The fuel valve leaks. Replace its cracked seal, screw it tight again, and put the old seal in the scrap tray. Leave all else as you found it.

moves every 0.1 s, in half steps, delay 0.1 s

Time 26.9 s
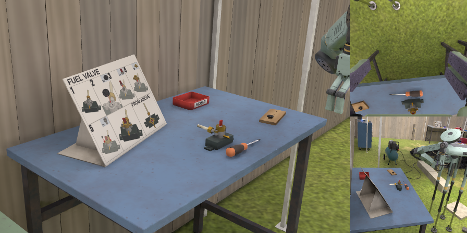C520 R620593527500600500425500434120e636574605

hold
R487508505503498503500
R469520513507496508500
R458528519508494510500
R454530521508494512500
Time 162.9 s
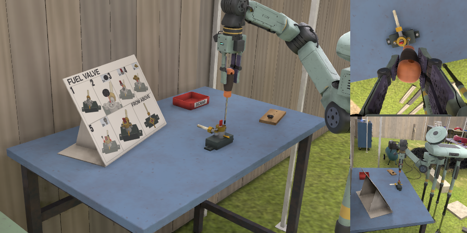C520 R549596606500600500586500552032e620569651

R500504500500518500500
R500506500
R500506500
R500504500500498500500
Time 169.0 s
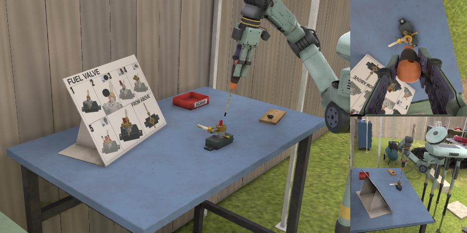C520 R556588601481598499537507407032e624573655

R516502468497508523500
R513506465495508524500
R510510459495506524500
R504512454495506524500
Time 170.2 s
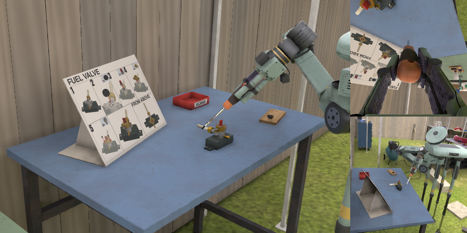C520 R554599568431572498516512402032e615578655

R466548426493504526500e401514448
R464550428493504524500e401520439
R462552428493502524500e414510434
R463556430493502524500e427498428
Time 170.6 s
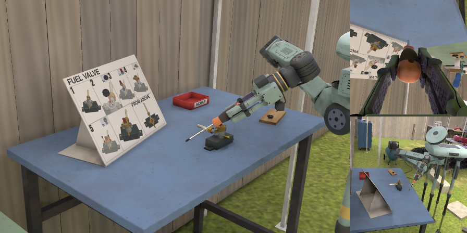C520 R547610552418557497510509401032e594581644

R463556434493502524500e423520425
R464556436495502524500e423530416
R467556440494502522500e435522416
R470556445494502522500e446518418
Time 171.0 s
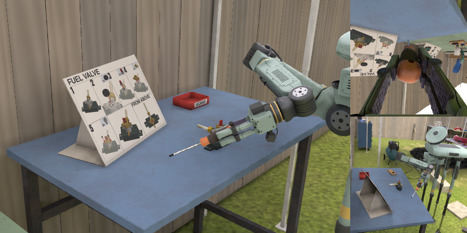C520 R538622537409541496507506400032e577585627

R473556451496502521500e456512417
R475554458496502519500e465510422
R478550462496502519500
R483550467497502517500
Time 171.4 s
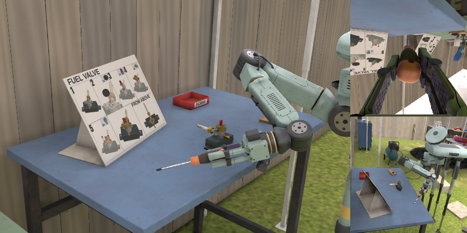C520 R532634526403525496505503400032e566588609

R488550474497502517500e476524434
R491546479497500515500e486508434
R495540485497500515500e492496434
R497536488498500511500e497492437
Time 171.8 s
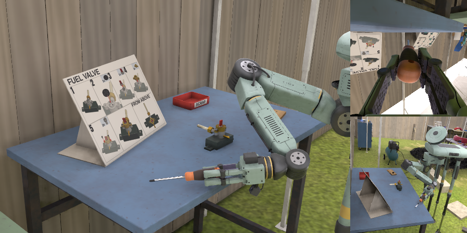C520 R529645519401512496504501400032e561592594

R500528492499500506500e500494451
R503518495e500500471
R502510498e499504488
R502506500e500504492
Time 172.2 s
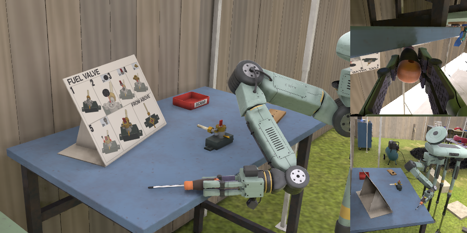C520 R529651517400507496504500400032e560591584

R500506500e499502496
R500504500500500502500e499502494
R500504500e499502494
R500504500e499500496
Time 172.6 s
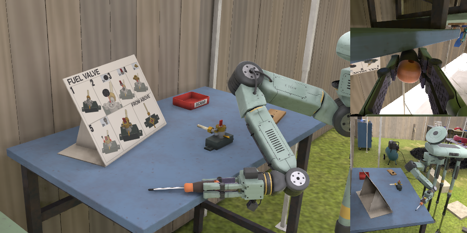C520 R529653517400507496504500400032e560592583

hold
hold
hold
R500500500500500500518
hold
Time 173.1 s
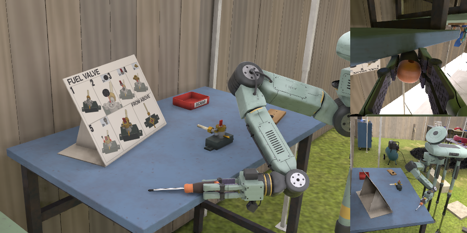C520 R529653517400506496504500400032e560592582

hold
hold
hold
hold
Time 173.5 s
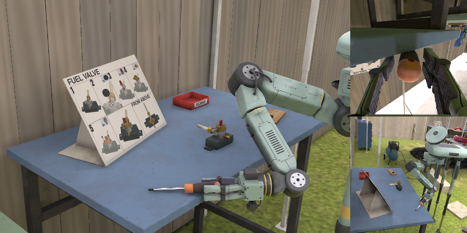C520 R529653517400506496504500400050e560592582

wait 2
R500494502
R500488502
R500482502
R500480502
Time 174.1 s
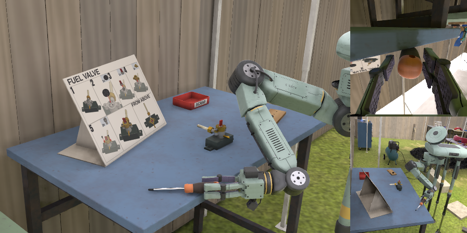C520 R530651518400506496504500400050e560591583

R500478502
R499478504498502500500
R500476508493506497500
R500474510489512494500
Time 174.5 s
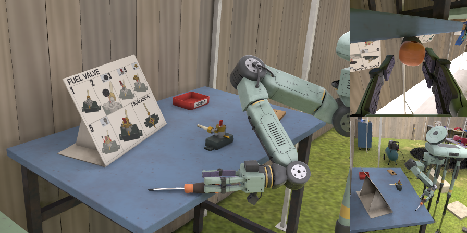C520 R530646518400507497503499400050e561587585

R501474512486516493500
R501474516486518493500
R500474520484518493500
R501474522482518492500
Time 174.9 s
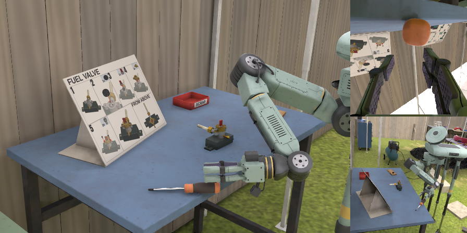C520 R530641522401512508491489401050e562586588

R502472526482520492500e506492519
R500472529482522492500e511478514
R501472533480522492500e514472517
R503474534479522490500e515474521
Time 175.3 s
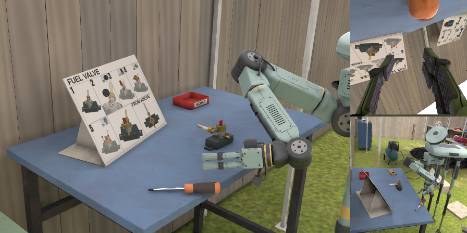C520 R530635528404521520475476406050e563584593

R504474538479522490500e516478525
R503474542479524490500e515480532
R503476542479524490500e515484534
R503478544477526489500e517488539
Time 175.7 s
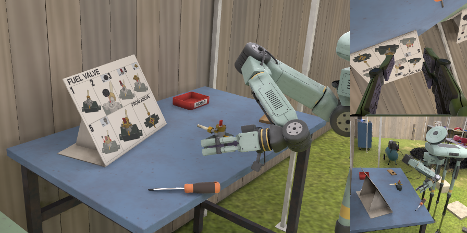C520 R531629536411532532457464417050e567579599

R504480548477526489500e517492543
R505480552478526490500e517494550
R505480552478526490500e518496547
R505482552477526489500e521498549
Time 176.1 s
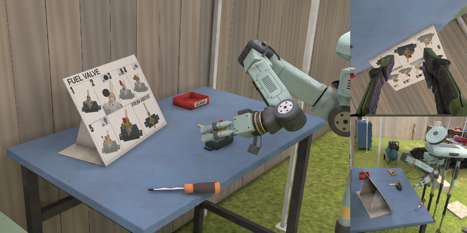C520 R532624547421546541440455434050e571577608

R507484554477526489500e521502551
R508486556477526489500e523504550
R508488556477526489500e523508550
R508488556477526489500e525510550
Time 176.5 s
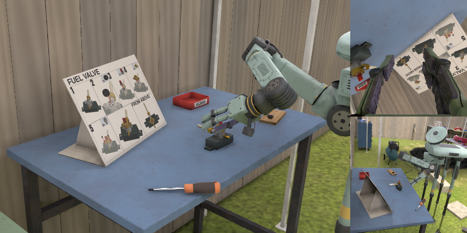C520 R534621559434560546425451456050e576578620

R510492555477526489500e527510549
R509494553477528487500e537496547
R509494553477528487500e544486544
R509496551477526489500e538498545
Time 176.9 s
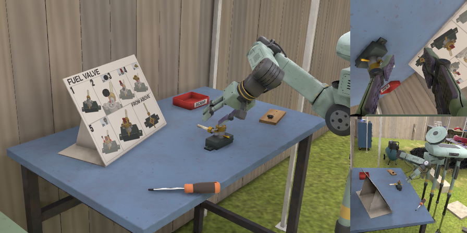C520 R536619571450574545414453482050e582579631

R509498549477526489500
R510500547475526489500e535508542
R512502545477526489500e544494536
R511502541479526488500e536502533
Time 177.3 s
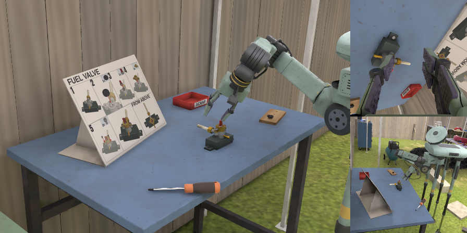C520 R538619581465585539409459507050e591580640

R508504539477526489500
R508508537477524489500
R511508534479524488500
R511508532479524490500e532506526
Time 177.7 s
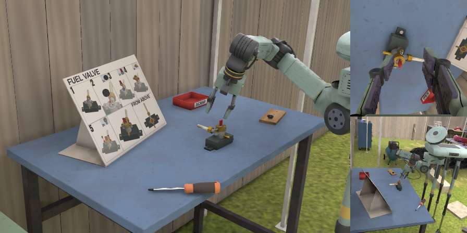C520 R541620590479594528410471531050e597582648

R508510529479522490500e540492522
R508510527479522490500e533502520
R509510523481522490500
R507512521482520492500
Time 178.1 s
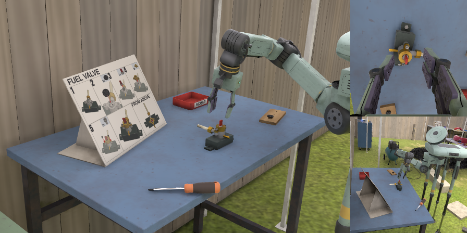C520 R543622596491598516415484550050e605584653

R506512517482520492500
R505512513484518491500
R504514511486514493500
R504514511491510496500
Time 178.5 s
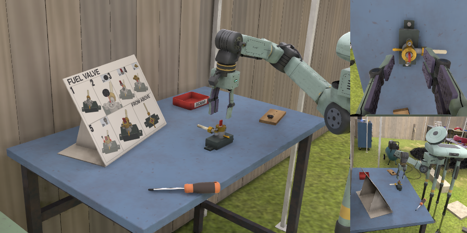C520 R544625600498600503422496563050e608588657

R504514509495506497500e512504508
R504514507e513494505
R501512506e515488503
R501512504e515486501
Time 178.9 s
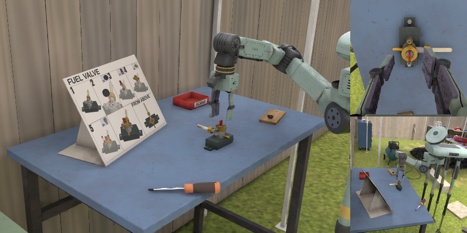C520 R545628601500600500425500566050e611590659

R501512504
R500512502
R500512500
R500510500
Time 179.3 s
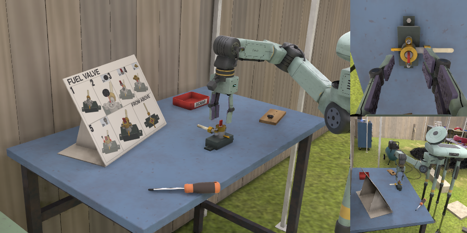C520 R545631602500600500425500566050e612589659

hold
hold
hold
R500504500
R500508500500500500497
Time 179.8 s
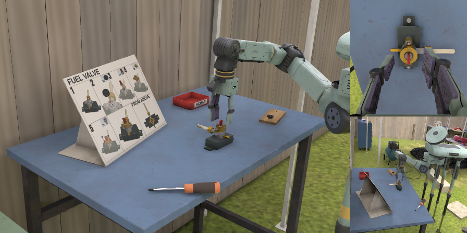C520 R545632602500600500425500566050e612589659

R500512500
R500514500500500500496
R500516500
R500516498
